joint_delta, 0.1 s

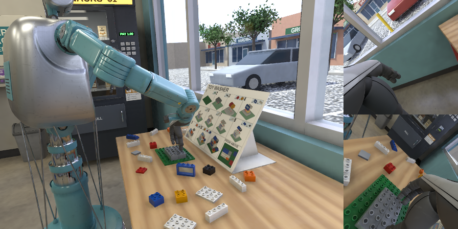R joints -14 69 -5 84 114 -56 -93, 319 -465 52, 0 1 -100, 42 91 1, 57, tips 13 12 125, 21 85 126, 4 82 126. L joints 18 -6 -27 137 -18 -115 15, 396 103 243, 0 0 -100, -100 0 0, 96, tips 15 12 123, 21 -106 124, 4 -106 125. Torso joints 319. Base. Camera -250 -1079 385, 65 72 -24, 73 -68 -7

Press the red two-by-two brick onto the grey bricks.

R495508504508500501509495t502502500i500495499m500498499 L499500500500500501500500 B500500500
